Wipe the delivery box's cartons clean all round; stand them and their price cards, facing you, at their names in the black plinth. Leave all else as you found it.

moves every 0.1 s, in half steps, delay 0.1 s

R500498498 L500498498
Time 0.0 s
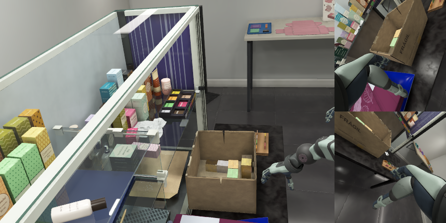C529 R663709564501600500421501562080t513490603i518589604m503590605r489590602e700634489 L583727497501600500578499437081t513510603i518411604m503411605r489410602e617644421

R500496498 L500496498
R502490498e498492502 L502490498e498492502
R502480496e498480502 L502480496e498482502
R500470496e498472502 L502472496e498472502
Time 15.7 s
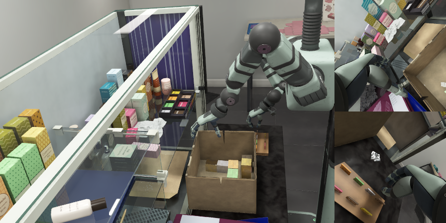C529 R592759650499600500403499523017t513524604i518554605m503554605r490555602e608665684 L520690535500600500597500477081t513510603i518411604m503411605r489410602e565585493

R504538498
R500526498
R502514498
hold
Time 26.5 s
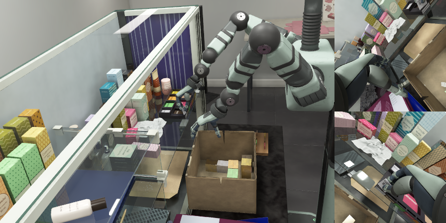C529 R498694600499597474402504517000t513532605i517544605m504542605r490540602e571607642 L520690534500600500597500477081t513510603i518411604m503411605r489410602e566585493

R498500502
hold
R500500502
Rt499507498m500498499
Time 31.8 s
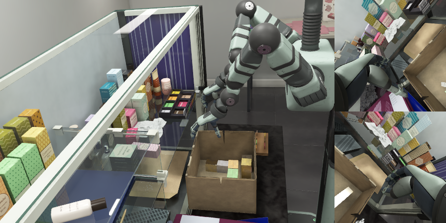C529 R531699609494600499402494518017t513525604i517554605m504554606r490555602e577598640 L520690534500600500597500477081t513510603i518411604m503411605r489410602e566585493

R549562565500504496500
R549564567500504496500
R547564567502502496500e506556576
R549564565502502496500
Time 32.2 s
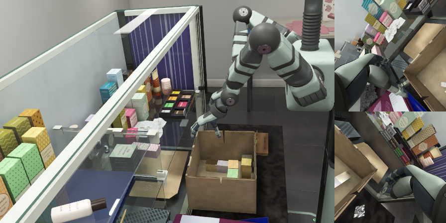C529 R542713623497600499402497521017t513525604i517554605m504554606r490555602e577608654 L520690534500600500597500477081t513510603i518411604m503411605r489410602e566585493

R553562562500502496500
R558558552500502496500
R569556539
R574552525
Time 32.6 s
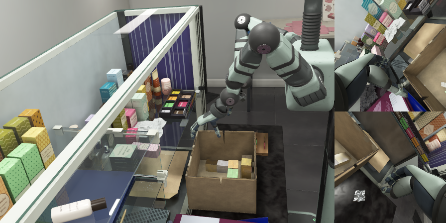C529 R554727636500600500402500522017t513525604i517554605m504554606r490555602e584621671 L520690535500600500597500477081t513510603i518411604m503411605r489410602e566585493

R569542513
R567536505
R562534499e558580552
R558534500e574594549 Le498502502
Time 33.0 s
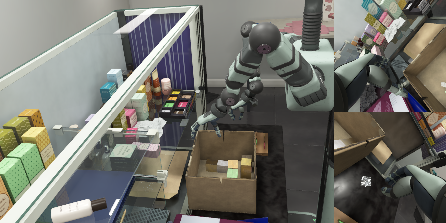C529 R569737638500600500403501523017t513525604i517554605m504554606r490555602e595637683 L520690535500600500597500477081t513510603i518411604m503411605r489410602e566586493

R556532502500500500500e577602537
R559530506e568598519
R566530503e552596502
R570528503e548586493
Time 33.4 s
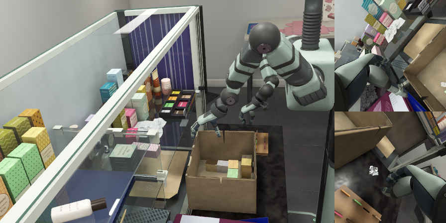C529 R582744639502600499403502523017t513525604i517554605m504554606r490555602e610659687 L520690535500600500597500477081t513510603i518411604m503411605r489410602e565585493

R574534503e560572494
R574542501e572560495
R562548501e562544493
R546552501e541534491
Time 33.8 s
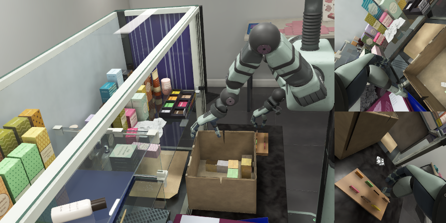C529 R598753639501600499403501523017t513525604i517554605m504554606r490555602e624672686 L520690535500600500597500477081t513510603i518411604m503411605r489410602e566585493

R526550500e525524490
R510544497e515520491
R504532498e509516489
R502522498e506510494
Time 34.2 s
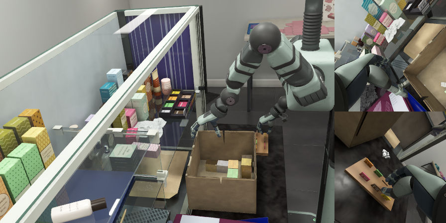C529 R603763640500600499403500523017t513525604i517554605m504554606r490555602e628677684 L520690535500600500597500477081t513510603i518411604m503411605r489410602e565585493

R502510498e504504498
hold
R502500500
hold
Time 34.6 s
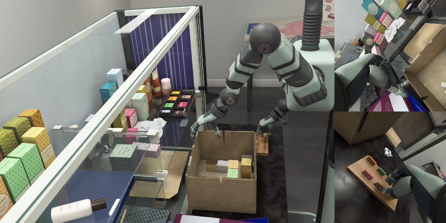C529 R603765639500600499403501523017t513525604i517554605m504554606r490555602e629678683 L520690535500600500597500477081t513510603i518411604m503411605r489410602e566585493

R502498500502500500500
R502498498
hold
hold
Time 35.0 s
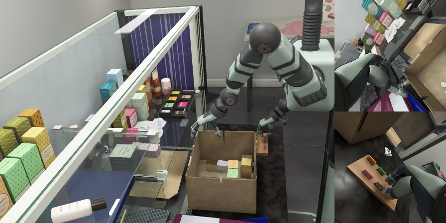C529 R603765639501600500403501523017t513525604i517554605m504554606r490555602e629678683 L520690535500600500597500477081t513510603i518411604m503411605r489410602e566585493

hold
R500500498
hold
hold
R500498498
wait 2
R502508498
R502518498
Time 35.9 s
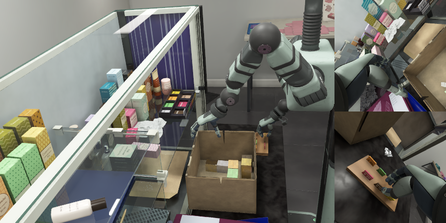C529 R602766639501600500403501523017t513525604i517554605m504554606r490555602e628679683 L520690535500600500597500477081t513510603i518411604m503411605r489410602e566585493

R500526498500498502500
R500530498
R502524498
R502516500
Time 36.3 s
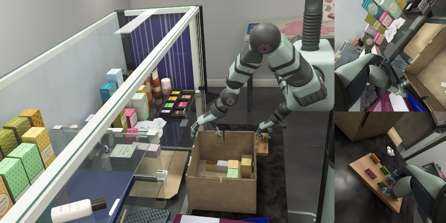C529 R602772639500600500403500522017t513525604i517554605m504554606r490555602e626682681 L520690535500600500597500477081t513510603i518411604m503411605r489410602e566585493

R502508498
R502502498
hold
hold
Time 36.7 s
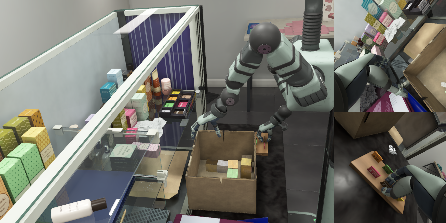C529 R602774639500600500403500522016t513525604i517554605m504554606r490554602e626682680 L520690535500600500597500477081t513510603i518411604m503411605r489410602e566585493

Rt500501500i500499500m500498500r500498500
Rt500504500i500496500m500494500r500494500
hold
Rt500504500i500496500m500494499r500494500
Rt500504500i500496500m500494499r500494500
Rt500504500i500496500m500495500r500494500
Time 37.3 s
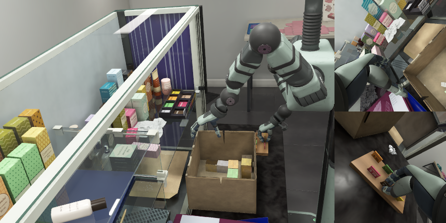C529 R602773639500600500403500522007t513529604i517549605m504547605r490548603e626682680 L520690535500600500597500477081t513510603i518411604m503411605r489410602e566585493

Rt500504500i500495500m500496500
Rt500505500i500495500m499500500
Rt500501499m500499499r500498500
Rt500505498i500499499m500497499r500497500
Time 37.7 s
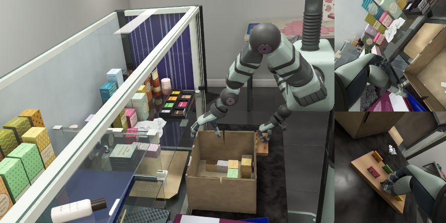C529 R602773639500600500403500522001t513532605i517545606m503545606r490543603e626682680 L520690535500600500597500477081t513510603i518411604m503411605r489410602e566585493

Rt501509497i500497498m500496499
hold
Ri500496498m500496498r500498499
R502494500
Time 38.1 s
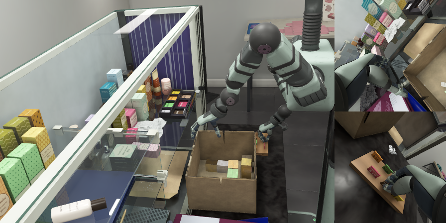C529 R602773639500600500403500522000t513533604i518545605m503544606r489541603e626682680 L520690535500600500597500477081t513510603i518411604m503411605r489410602e566585493

R500488500
R496478498t500508497r500499500
R490470499500502500500
R474458498
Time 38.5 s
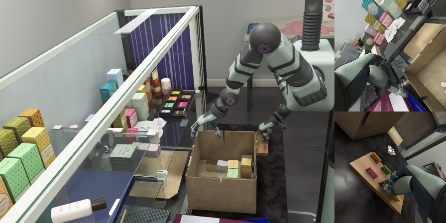C529 R602770639500600500403500522000t513533604i518545605m503544606r489540602e626680682 L520690535500600500597500477081t513510603i518411604m503411605r489410602e566585493

R458448497
R440442496
R429438495e492446527
R423436496
